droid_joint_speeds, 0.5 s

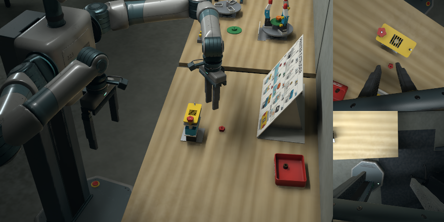R joints 114 63 -83 131 -62 104 -108, 396 -300 363, 0 0 -100, 0 -100 0, 128. L joints 90 38 -90 105 90 -90 -63, 587 184 170, 0 -1 -100, -76 65 -1, 42. Torso joints 760. Base. Camera 1057 -1227 1333, -34 70 -63, 92 40 -5

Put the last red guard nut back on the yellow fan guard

[-0.03, 0.01, -0.01, 0.03, -0.04, -0.03, 0.00, 0.00, -0.17, 0.06, -0.02, -0.18, -0.15, 0.11, 1.13, 0.67, 0.018, 0.000, 0.000, 0.000]
